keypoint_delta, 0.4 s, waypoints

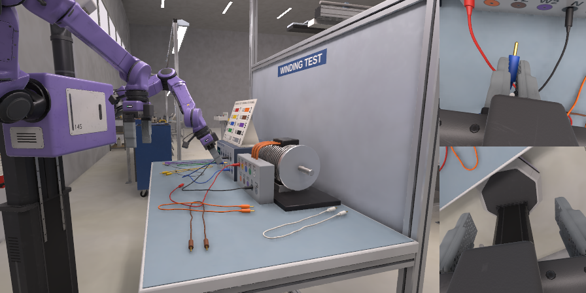R -251 92 762, 0 100 0, -14 0 -99, 94. L -6 208 1032, 49 87 7, 13 1 -99, 11. Base. Camera 351, 0 14 99, 100 1 0

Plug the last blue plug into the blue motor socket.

R500500501499499499499499499 L563521473499500524497501502 B500500500
